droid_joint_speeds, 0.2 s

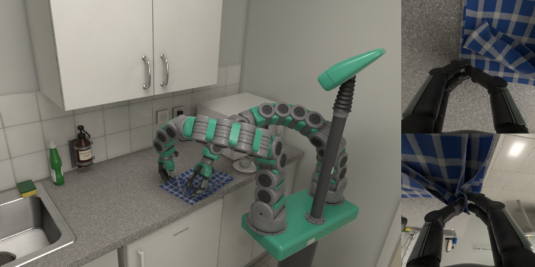R joints -97 9 29 16 -36 17 -127, 295 459 44, -7 47 -88, -96 -28 -7, 0, tips 0 -12 147, 12 4 148, -12 4 147. L joints 21 4 29 24 -47 23 -2, 456 512 46, 20 -16 -97, -94 -32 -14, 0, tips 0 2 143, 12 -5 147, -12 1 144. Camera -706 1106 870, 76 -51 -40, -54 -84 5

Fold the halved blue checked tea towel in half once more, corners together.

[-0.01, 0.01, -0.01, 0.00, 0.01, -0.01, -0.01, 1.00, 0.000, 0.000, 0.000, 0.000, 0.000, 0.000, 0.000, 0.000, 0.000, 0.02, 0.00, 0.00, 0.01, -0.02, -0.01, -0.02, 1.00, 0.000, -0.007, -0.003, 0.000, 0.006, -0.003, 0.000, 0.000, 0.000]
